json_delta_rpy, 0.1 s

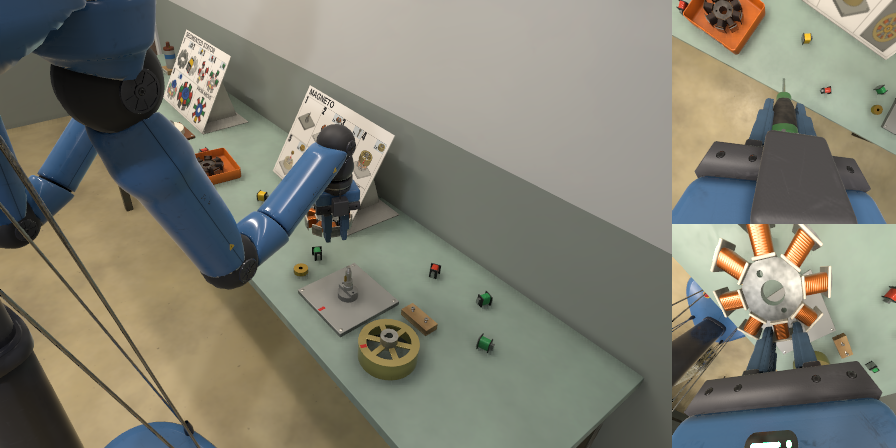R 511 -216 162, 0 0 -100, 78 -63 0, 26. L 448 240 242, 52 0 -85, 0 -100 0, 30. Base. Camera -214 -734 836, 66 47 -59, 58 -81 1

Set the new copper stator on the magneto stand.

{"right": {"grip": 0.00}, "left": {"grip": 0.00}, "base": {"forward": -8.8, "left": -13.7, "turn_left": -1.1}}
